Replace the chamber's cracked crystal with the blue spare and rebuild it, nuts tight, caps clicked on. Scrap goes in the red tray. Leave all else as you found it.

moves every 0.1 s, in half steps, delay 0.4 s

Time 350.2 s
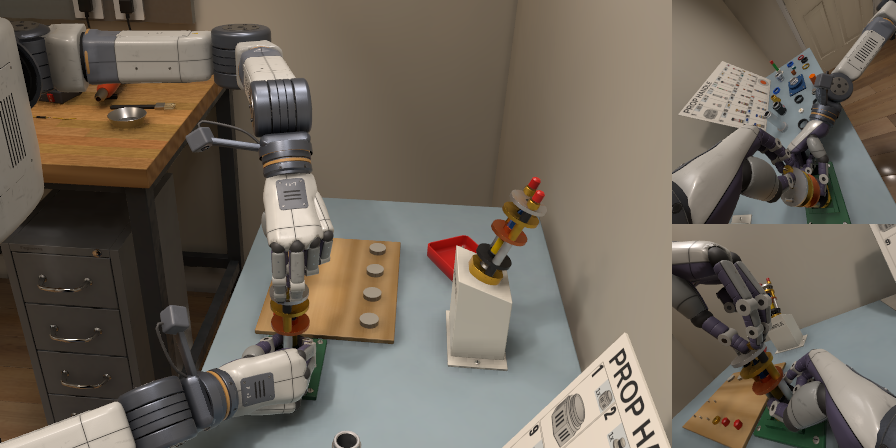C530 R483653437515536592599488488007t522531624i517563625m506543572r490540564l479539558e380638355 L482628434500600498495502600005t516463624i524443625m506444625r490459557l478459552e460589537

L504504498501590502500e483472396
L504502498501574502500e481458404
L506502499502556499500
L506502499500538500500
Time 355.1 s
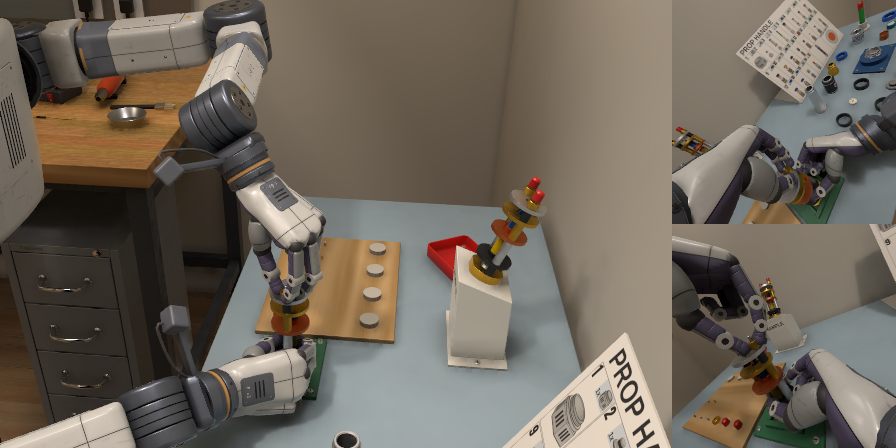C530 R483653437515536592599488488007t522531624i517563625m506543572r490540564l479539558e380638355 L482628434502600499431502572006t515464624i523443625m506443625r490459558l478460553e460579537

L506504499500592500500
L506504499500598500500e501522436
L506504499500602500500
L506502499500600500500
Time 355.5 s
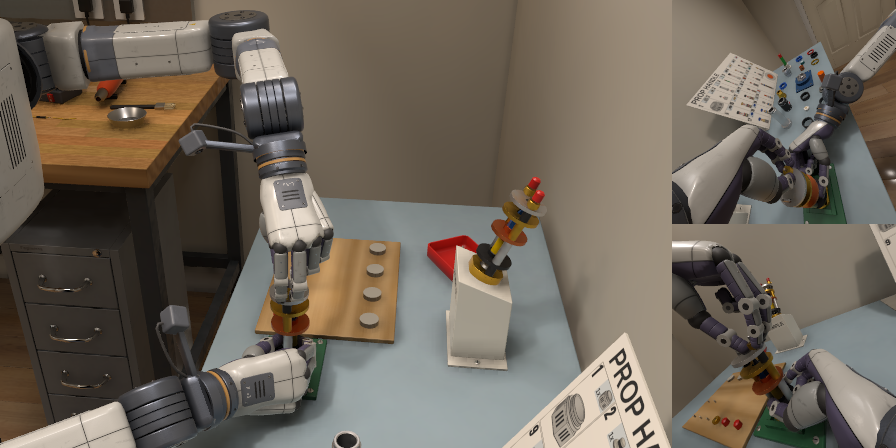C530 R483653437515536592599488488007t522531624i517563625m506543572r490540564l479539558e380638355 L482628434500600498484502599006t515464624i524443625m506443625r490458556l478458551e460586537

L505504497501592502500e484486389
L505504497500580500500
L506502499500558500500
L506504499500540500500
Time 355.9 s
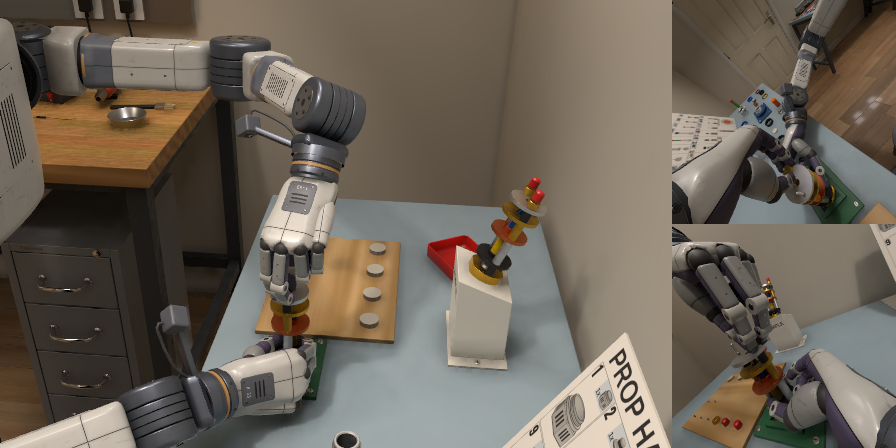C530 R483653437515536592599488488007t522531624i517563625m506543572r490540564l479539558e380638355 L482628434499600498549502587006t515464624i524443625m506443625r490458556l478458551e460590522

L506502499502522499500
hold
hold
hold
